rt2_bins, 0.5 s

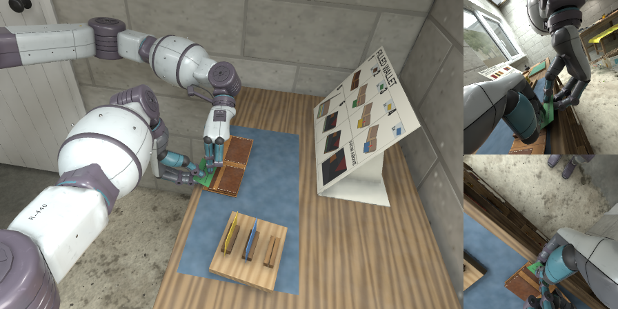R 751 132 24, 87 4 -49, -50 7 -87, 0, tips 22 49 153, 30 68 155, 6 68 154. L 790 162 27, -3 -34 -94, -2 94 -34, 0, tips 30 -55 100, 26 -61 154, 8 -54 94. Base. Camera 817 -442 632, 3 74 -67, 100 1 5

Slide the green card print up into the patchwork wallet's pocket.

0 120 131 128 128 128 128 253 128 127 128 128 129 128 128 130 128 127 128 126 128 128 128 255 128 128 128 128 129 127 128 128 128 128 128 128
